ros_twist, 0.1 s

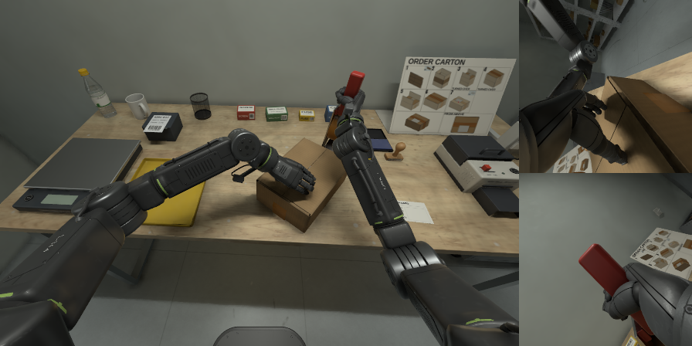R 716 -235 1164, 89 45 10, 43 -88 20, 0, tips 9 45 91, 18 31 74, 3 28 69, -7 21 69, -17 33 84. L 492 -101 997, 42 -40 -82, 65 76 -4, 72, tips 13 3 105, 18 -82 106, 3 -82 105, -11 -82 103, -23 -83 89. Base. Head 0 49. Camera 132 -2 1452, 66 0 -75, 0 -100 0

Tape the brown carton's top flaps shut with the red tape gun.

right_twist: {linear: {x: 0.000, y: 0.000, z: 0.000}, angular: {x: 0.00, y: 0.00, z: 0.00}}
right_gripper: {position: 0.000}
right_thumb: {thumb_x: 0.000, thumb_y: 0.000, thumb_z: 0.000}
right_index: {index_x: 0.007, index_y: 0.012, index_z: -0.018}
right_middle: {middle_x: 0.000, middle_y: 0.000, middle_z: 0.000}
right_ring: {ring_x: 0.000, ring_y: 0.000, ring_z: 0.000}
right_little: {little_x: 0.000, little_y: 0.000, little_z: 0.000}
left_twist: {linear: {x: 0.000, y: 0.000, z: 0.000}, angular: {x: 0.00, y: 0.00, z: 0.00}}
left_gripper: {position: 0.072}
left_thumb: {thumb_x: -0.030, thumb_y: -0.005, thumb_z: -0.001}
left_index: {index_x: -0.011, index_y: 0.007, index_z: -0.001}
left_middle: {middle_x: 0.000, middle_y: 0.000, middle_z: 0.000}
left_ring: {ring_x: 0.000, ring_y: 0.000, ring_z: 0.000}
left_little: {little_x: 0.000, little_y: 0.000, little_z: 0.000}
cmd_vel: {linear: {x: 0.000, y: 0.000}, angular: {z: 0.00}}
head: {pan: 0.00, tilt: 0.00}
